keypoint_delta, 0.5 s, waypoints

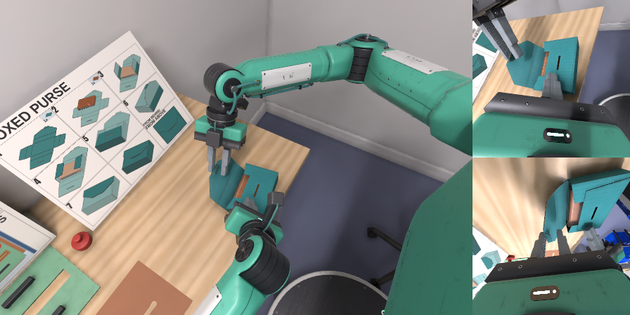R -79 565 359, -15 88 -45, 94 -2 -35, 23. L -6 594 276, -9 60 80, 83 49 -27, 0. Base. Camera 645, -5 82 57, 100 6 0

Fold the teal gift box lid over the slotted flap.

R513494495490500504498501499 L499501501504502498496497500 B500500500
